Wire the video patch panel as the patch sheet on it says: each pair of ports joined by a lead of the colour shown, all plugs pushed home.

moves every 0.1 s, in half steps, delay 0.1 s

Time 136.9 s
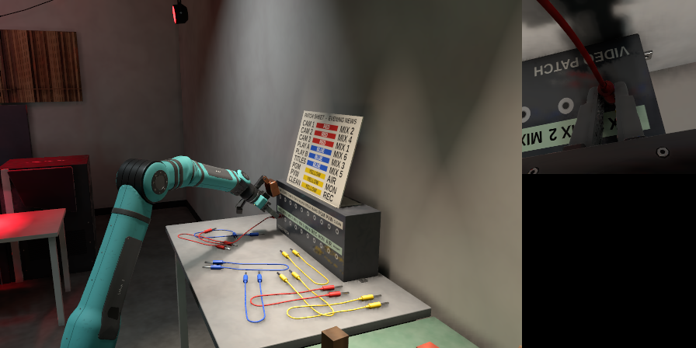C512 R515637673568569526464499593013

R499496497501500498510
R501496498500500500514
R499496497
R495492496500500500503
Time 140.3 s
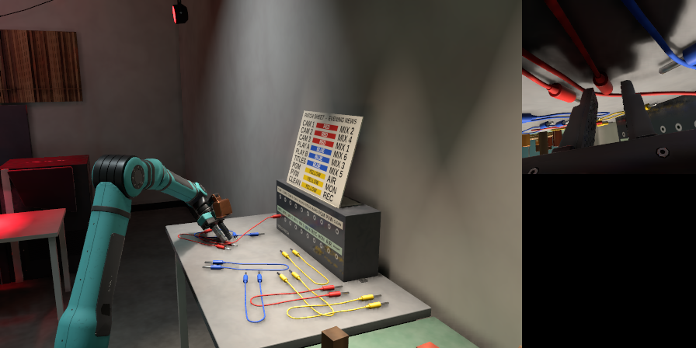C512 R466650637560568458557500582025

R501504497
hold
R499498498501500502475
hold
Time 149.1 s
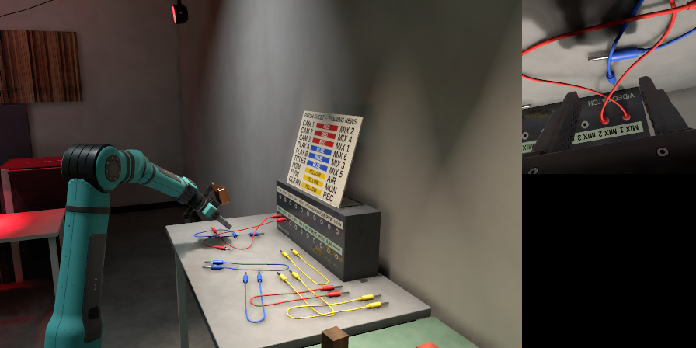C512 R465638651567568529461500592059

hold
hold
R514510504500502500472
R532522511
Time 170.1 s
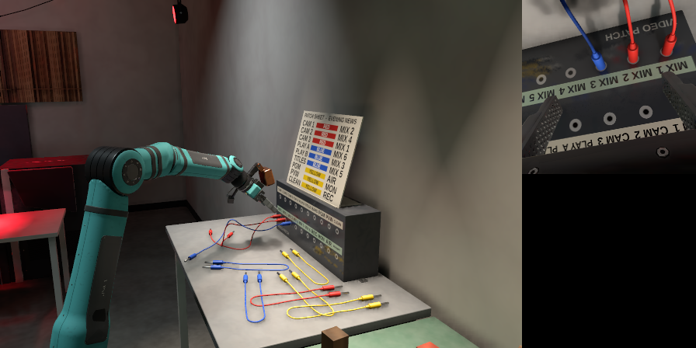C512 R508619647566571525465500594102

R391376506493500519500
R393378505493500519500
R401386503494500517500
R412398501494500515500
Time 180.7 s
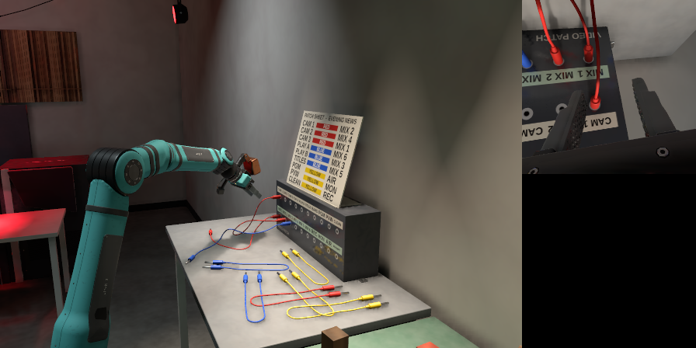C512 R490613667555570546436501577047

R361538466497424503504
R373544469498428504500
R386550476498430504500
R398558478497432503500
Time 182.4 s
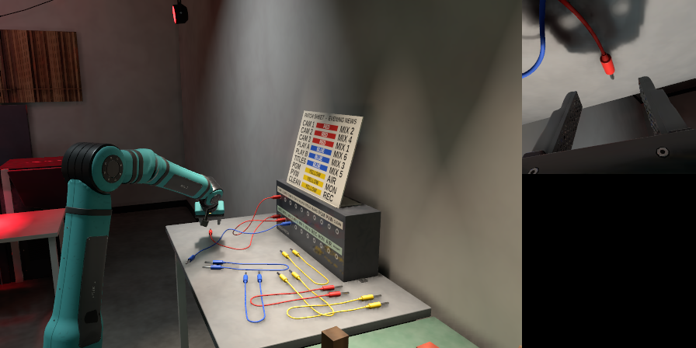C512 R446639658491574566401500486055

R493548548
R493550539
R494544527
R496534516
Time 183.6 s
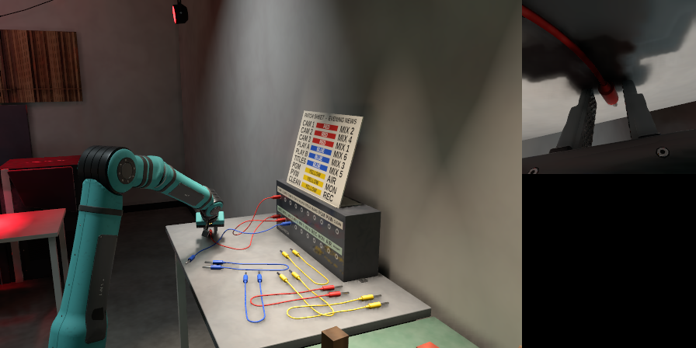C512 R445653668491575566401500486017

R498496498
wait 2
R498486498
R500472498
R505450493502506500500
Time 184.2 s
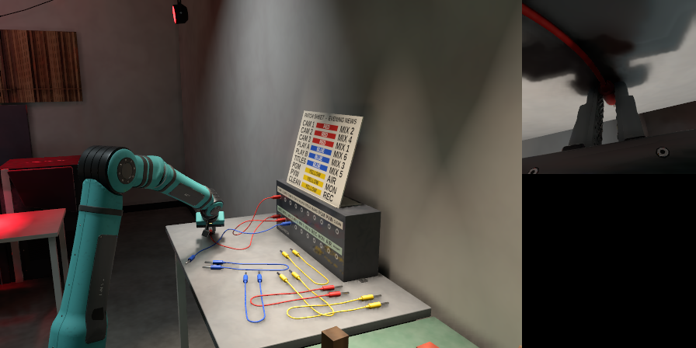C512 R445652668491575566401500486013

R516432488502514500500
R531414476500530500500
R550402465500544500500
R565400454500556500500
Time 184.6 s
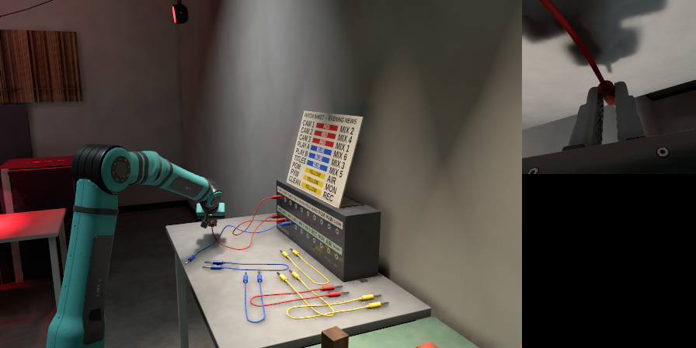C512 R448641666497574567400499497013

R576406448500564500500
R585414444500570498500
R595422444500574498500
R611430447499578498500
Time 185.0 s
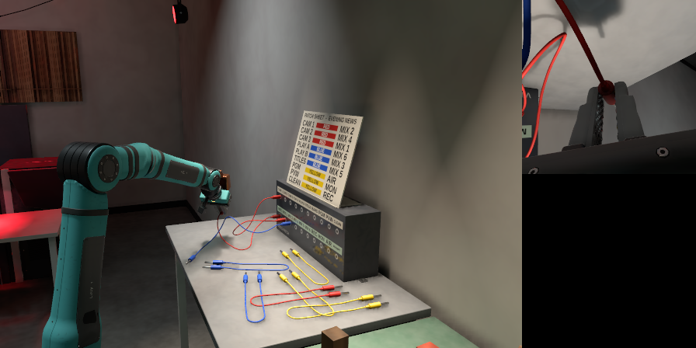C512 R461625657521575563406499533013

R628440449499578498500
R640450452499580498500
R650460455499578498500
R648470461500574497500
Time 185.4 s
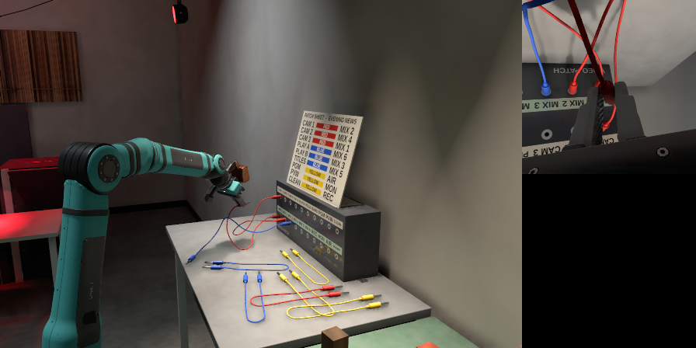C512 R483616649546575547430498571013

R640482469500564497500
R620492480500550497500
R596504491498534499500
R567512499498520499500
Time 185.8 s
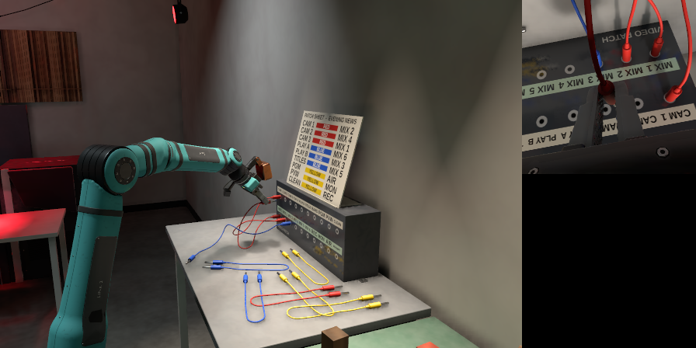C512 R506613644560575528459498591013

R542514503
R525508503
hold
hold
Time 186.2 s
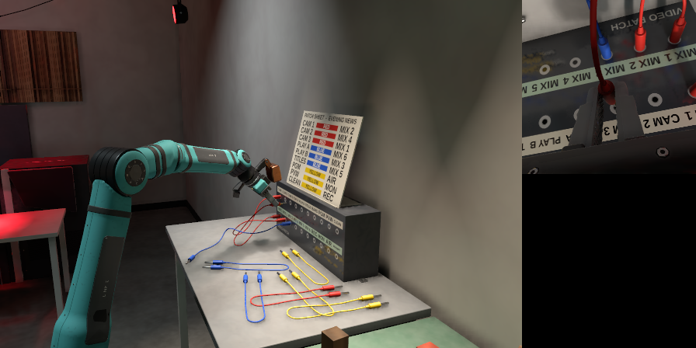C512 R513615645562575524464499593013

hold
R498498499
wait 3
R506496500499502497500
R516494504500502496500
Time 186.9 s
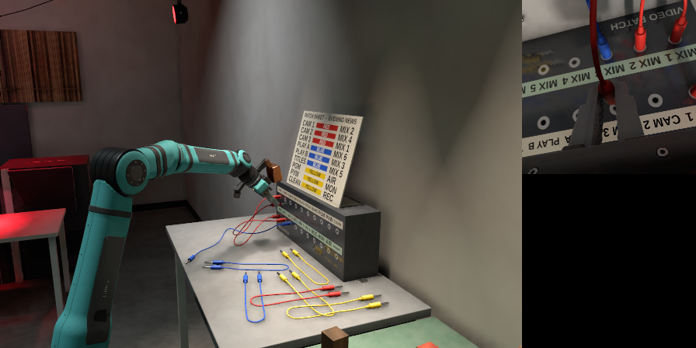C512 R514616645562575524464499593013

R523496507
R525494507
R529494509
R533496510
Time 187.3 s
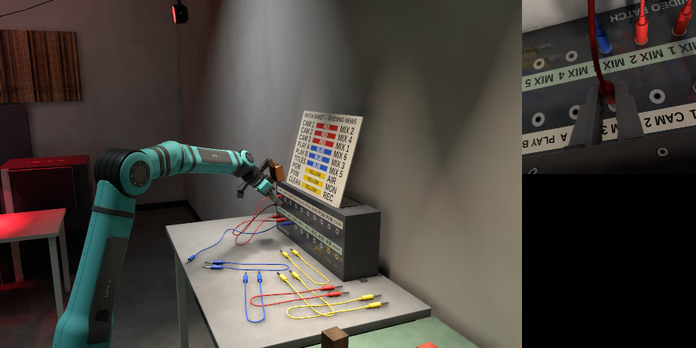C512 R518616647563574523465500594013

R534496511
R534496511
R529496509
R526496510
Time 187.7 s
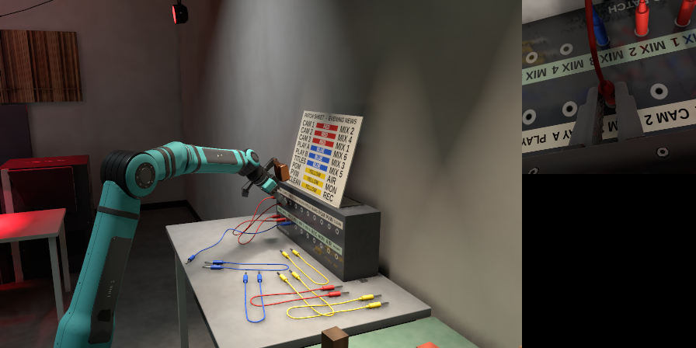C512 R522616648562575523465500594013

hold
R508496501
R503496499
R497496497
R495496496
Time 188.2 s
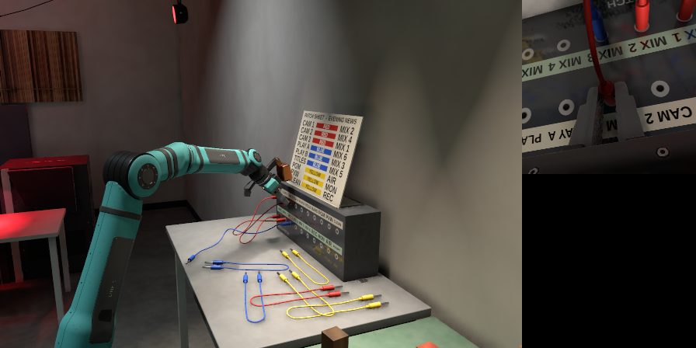C512 R524616649562575523465500594013

hold
R497496497
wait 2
R499496497
R499496497500502500513
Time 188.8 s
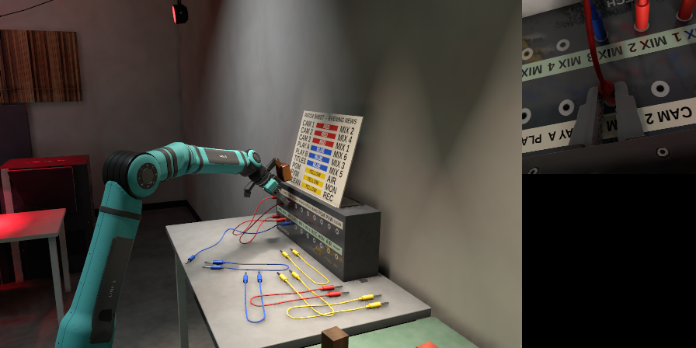C512 R524616649563574524465500594013

R499494497
R495492496500500500513
R486482493
R476472483499500502504
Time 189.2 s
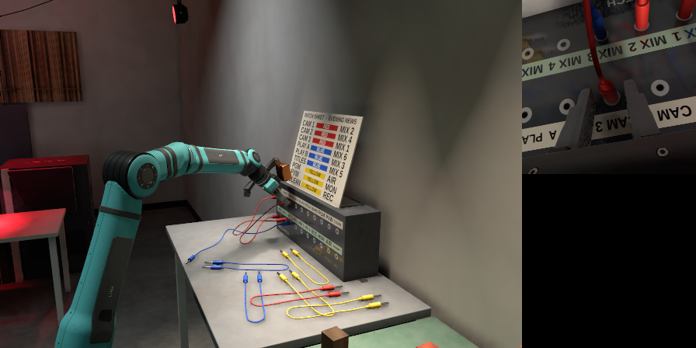C512 R523615649563574523465500594030

R466460464498500506500
R460454440496502511509
R461452411492502521500
R465456387489502530510
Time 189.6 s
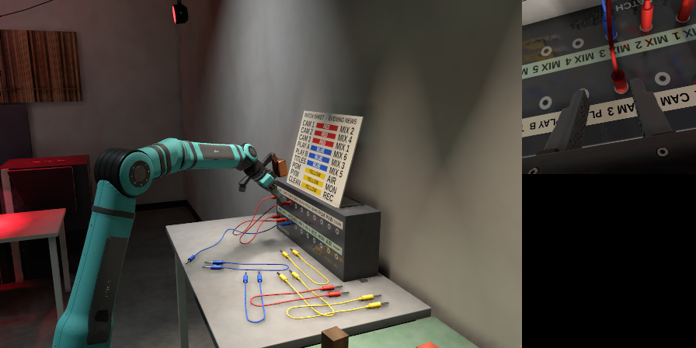C512 R518609642560577522466500594043

R474464367487502536500
R479472357487502536506
R491488352489504530500
R503502355493504521500
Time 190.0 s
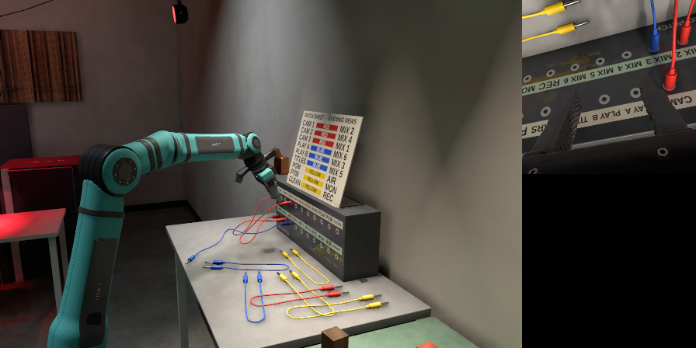C512 R514604623547587516467500594059

R520526359497504508500
R533542366502506494500
R542556369505506485500
R545560370505506478500
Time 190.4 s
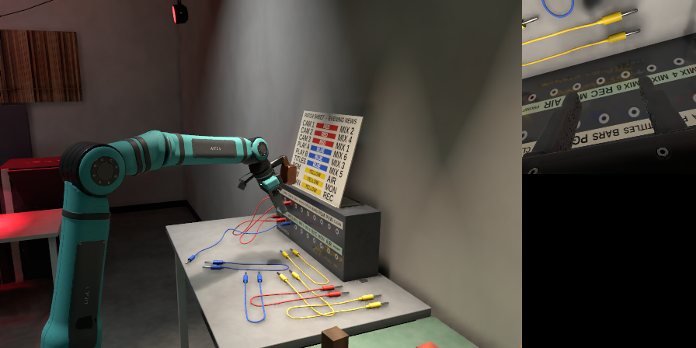C512 R518609597542590514469500595059

R548562368505506477500
R549564369505506476500
R550564369505506476500
R550564371505508476500
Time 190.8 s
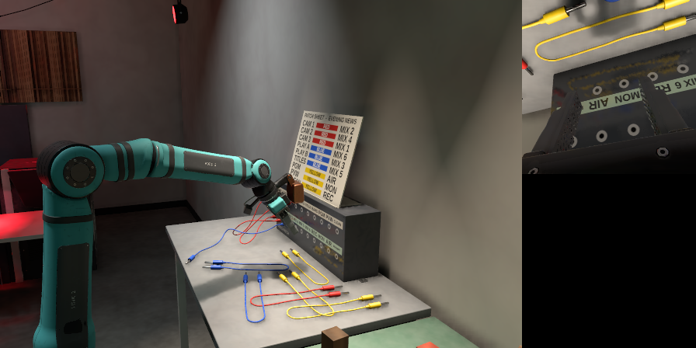C512 R525618578552584515472500596059

R549564371507508477500
R549564372506506477500
R545558382506506477500
R539550394503506478500
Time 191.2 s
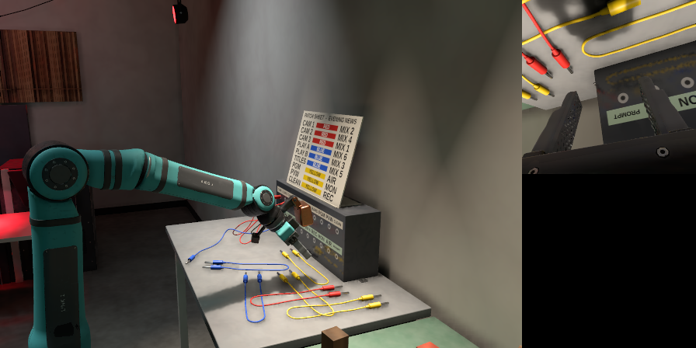C512 R535631554564575516476500597059

R528538420502504484500
R519526443500502490500
R511512470501502494500
hold
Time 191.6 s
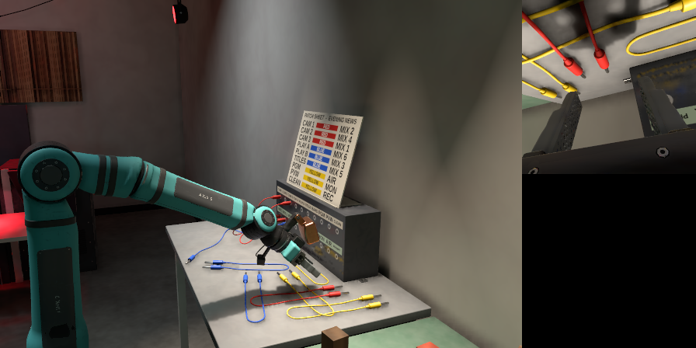C512 R540638541571569516478500598059

hold
hold
R510508500500500500473
R524522503
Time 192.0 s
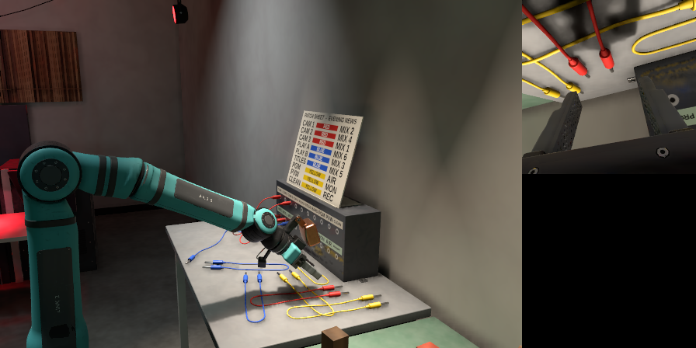C512 R540638540571568516479500598059

R541540509
R549552511500498500500
R541552509
R530548505
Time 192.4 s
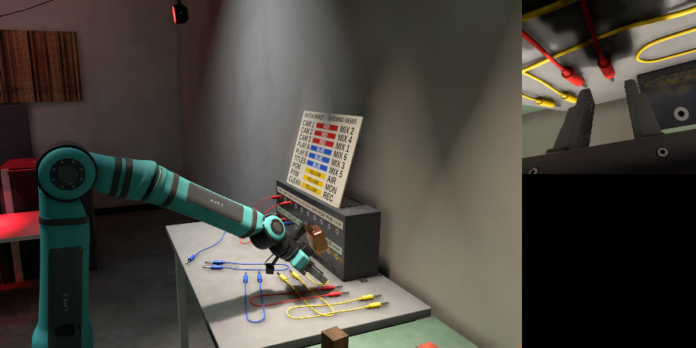C512 R547645541571568516478500598032

R516536502
R508526502
R502514500
hold
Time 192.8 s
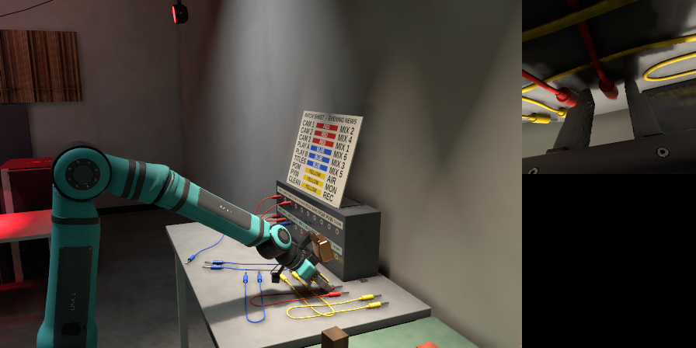C512 R550652542571568516478500597032

hold
hold
R500498500500500500468
hold
hold
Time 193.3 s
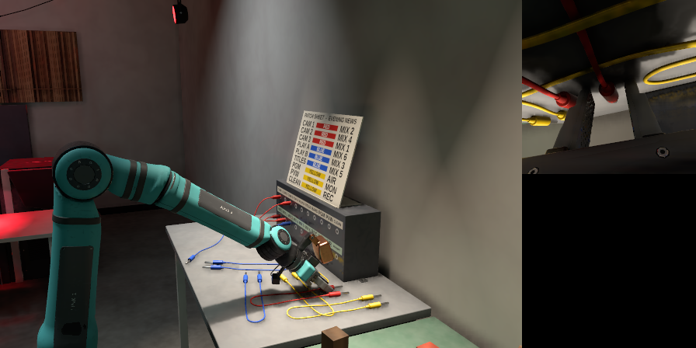C512 R550652542571568516478500597026

R498496498
hold
hold
hold
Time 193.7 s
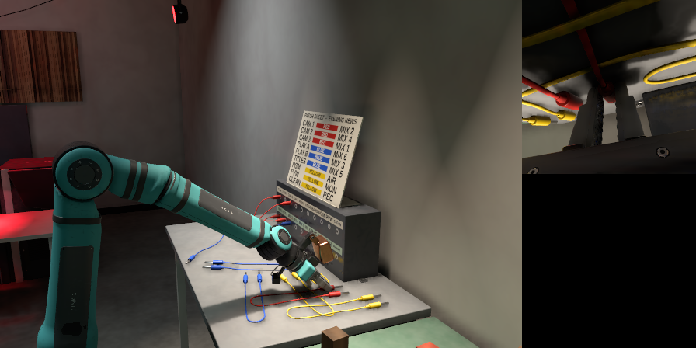C512 R550652542571568516478500597013

hold
R498488500
R498474500
R496448499
R495424497
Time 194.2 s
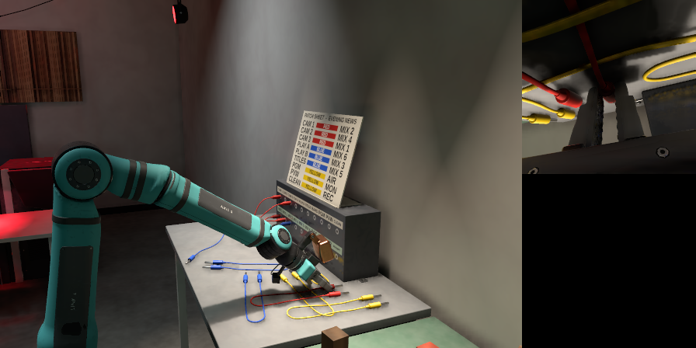C512 R550651542571568516478500597013

R491394494
R489372493
R486356491500498500500
R484348490
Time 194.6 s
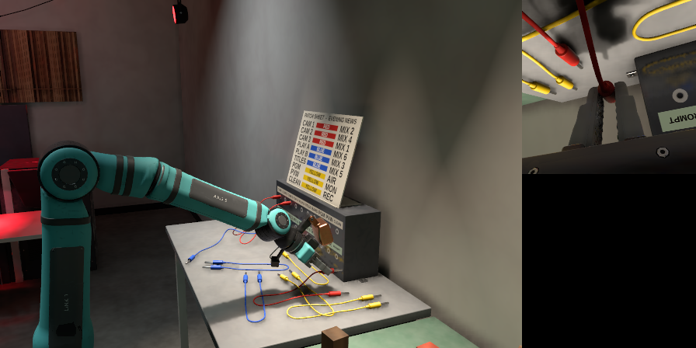C512 R549636541571568516478500597013

R480344489500496500500
R480342489
R480342489500496500500
R480342489
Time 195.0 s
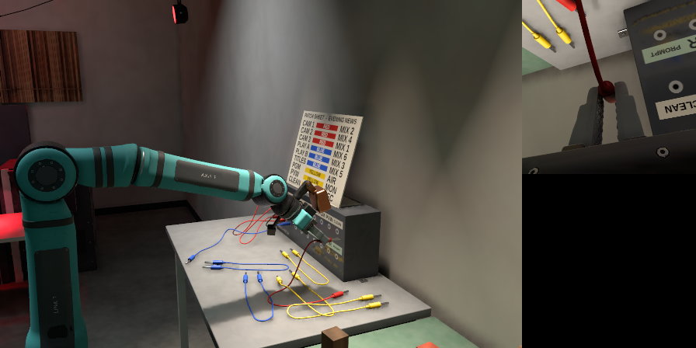C512 R547610540571568517476500597013

R480342489500496500500
R478342488
R478344488
R480344489500498500500
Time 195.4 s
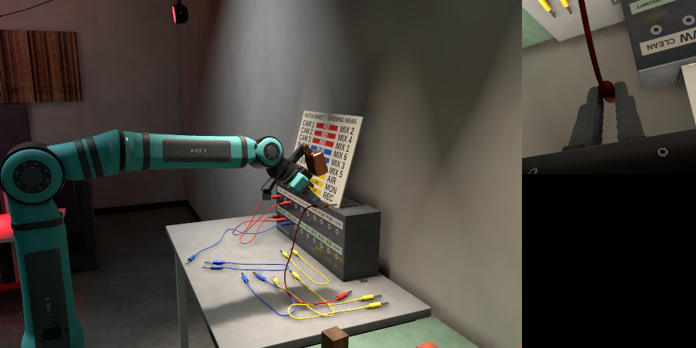C512 R543583538570569519474500597013

R480342488
R480342488500496500500
R480342488
R480344488500496500500
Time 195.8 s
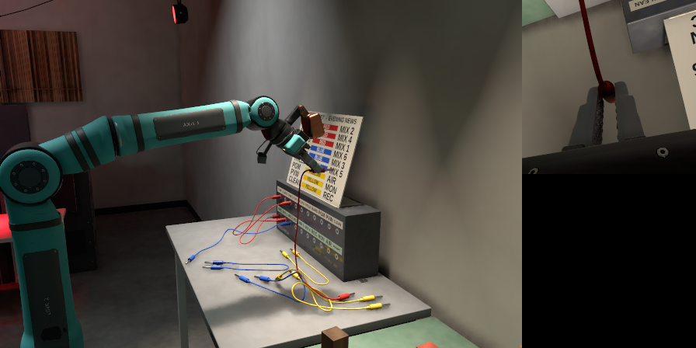C512 R540557537570569520473500596013

R481344488
R478346489500498500500
R475356499500498500500
R471372514
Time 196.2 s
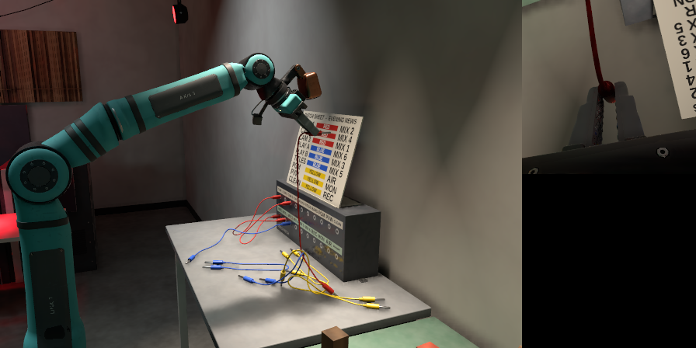C512 R537531535569569521471500596013

R462406543500498500500
R452436569500498500500
R442472599
R435496620
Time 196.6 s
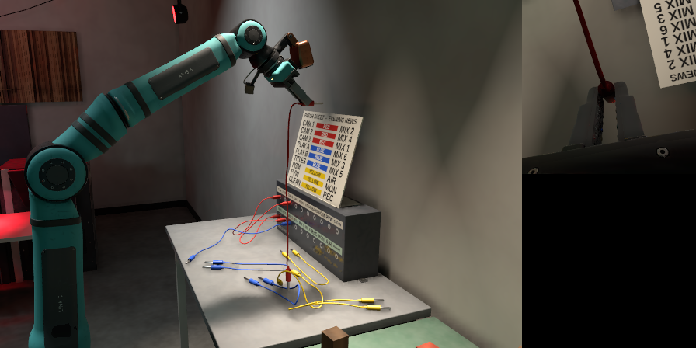C512 R531513540569569521470500595013

R432512632
R430518637500498500500
R430520637
R430520637
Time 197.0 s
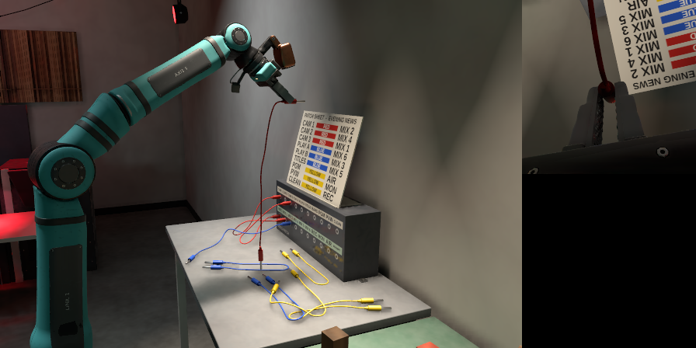C512 R521514562569569521470501595013

R431520638502498501500
R429518637
R431518637
R429518635502498501500
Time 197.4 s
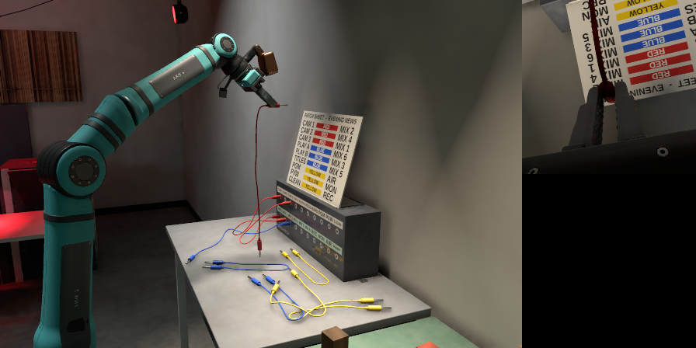C512 R509517586569569522469501595013

R432526621
R436534601
R442550561500498500500
R449568521
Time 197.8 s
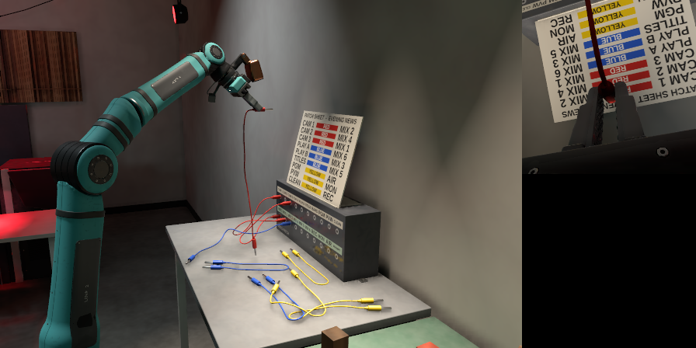C512 R499521605569569522469500595013

R455586470
R460602436502498501500
R465614415
R467618409
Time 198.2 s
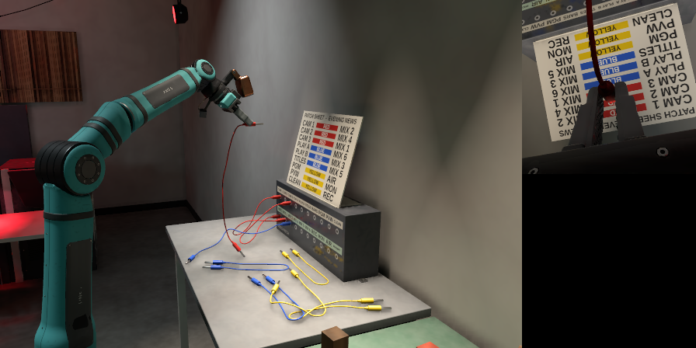C512 R490536607569569523468500595013

R472620414499498502500
R476620428
R490620456
R502614482
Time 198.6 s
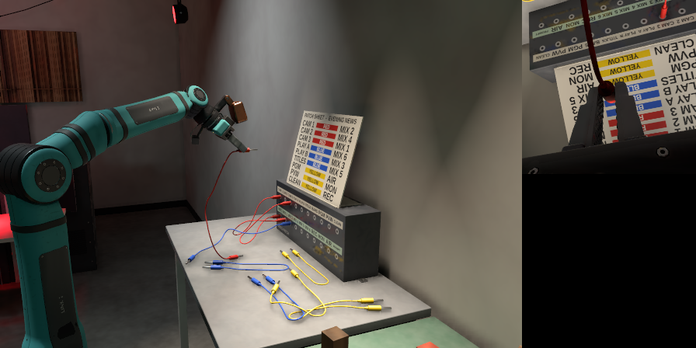C512 R485557593568569524467500594013

R507582498
hold
R499508497
hold
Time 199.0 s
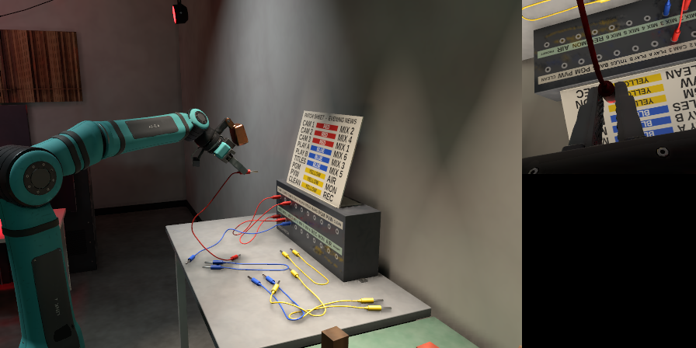C512 R486572591568569524467500594013

hold
hold
R514538522
R530578549501498498500
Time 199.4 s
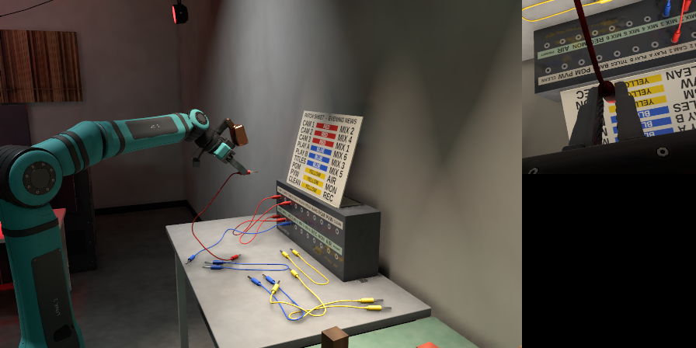C512 R486572591568569524467500594013

R545612571
R551620579
R551620578
R548618579
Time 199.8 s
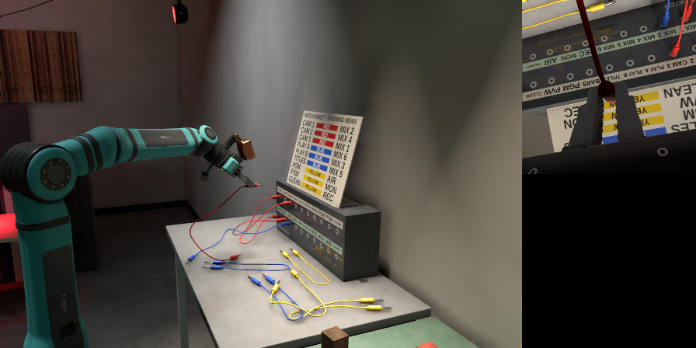C512 R493588601568569524466500594013

R548618579501498498500
R548618579
R551620578
R551616576503498499500
